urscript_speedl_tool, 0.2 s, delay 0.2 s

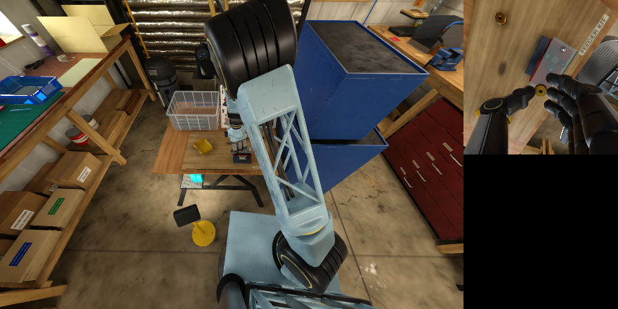R 23 740 575, 0 100 0, 41 0 -91, 20, tips 0 -22 175, 30 18 177, 0 21 178, -30 19 177. Camera 870, 0 82 57, 100 0 0

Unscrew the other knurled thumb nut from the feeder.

speedl(in_tool([-0.001, -0.004, 0.001, 0.01, 0.01, -1.95]), a=5)
rq_move(249)
set_thumb([0.000, 0.000, 0.000])
set_index([0.000, 0.000, 0.000])
set_middle([0.000, 0.000, 0.000])
set_ring([0.000, 0.000, 0.000])
